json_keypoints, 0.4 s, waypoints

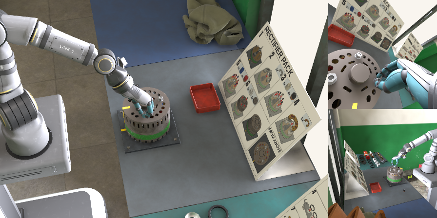R 429 -49 137, 0 0 -100, 79 -61 0, 4, tips 14 31 104, 20 50 105, 5 46 104. Base. Camera 315 -1001 1279, 12 64 -76, 98 -21 -2
{"arm": {"points": [429.5, -48.4, 257.0, 419.7, -41.5, 137.0, 439.1, -56.4, 137.0], "thumb": [13.7, 31.2, 103.9], "index": [19.9, 50.3, 105.2], "middle": [4.7, 46.0, 104.0]}, "base": [0.0, 0.0, 0.000]}

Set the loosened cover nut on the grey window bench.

{"arm": {"points": [430.6, -49.2, 258.4, 421.2, -47.4, 138.4, 441.0, -50.3, 138.5], "thumb": [13.7, 46.7, 97.4], "index": [18.1, 41.2, 101.8], "middle": [4.7, 41.0, 101.0]}}
